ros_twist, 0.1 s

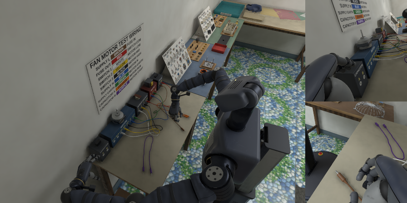R 333 -338 56, -43 5 -90, 12 99 0, 13, tips 17 27 106, 18 67 108, 6 43 74, -10 40 66, -22 39 59. L 639 239 152, -16 -58 -80, -44 76 -47, 96, tips 15 12 123, 21 -106 124, 4 -106 125, -13 -107 122, -28 -104 102. Camera 188 613 1166, 25 -67 -70, -93 -36 1

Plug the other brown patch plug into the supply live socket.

right_twist: {linear: {x: -0.039, y: 0.038, z: -0.043}, angular: {x: -0.03, y: -0.06, z: -0.66}}
right_gripper: {position: 0.013}
right_thumb: {thumb_x: 0.000, thumb_y: 0.000, thumb_z: 0.000}
right_index: {index_x: 0.000, index_y: 0.000, index_z: 0.000}
right_middle: {middle_x: 0.000, middle_y: 0.000, middle_z: 0.000}
right_ring: {ring_x: 0.000, ring_y: 0.000, ring_z: 0.000}
right_little: {little_x: 0.000, little_y: 0.000, little_z: 0.000}
left_twist: {linear: {x: 0.000, y: 0.000, z: 0.000}, angular: {x: 0.00, y: 0.00, z: 0.00}}
left_gripper: {position: 0.096}
left_thumb: {thumb_x: 0.000, thumb_y: 0.000, thumb_z: 0.000}
left_index: {index_x: 0.000, index_y: 0.000, index_z: 0.000}
left_middle: {middle_x: 0.000, middle_y: 0.000, middle_z: 0.000}
left_ring: {ring_x: 0.000, ring_y: 0.000, ring_z: 0.000}
left_little: {little_x: 0.000, little_y: 0.000, little_z: 0.000}
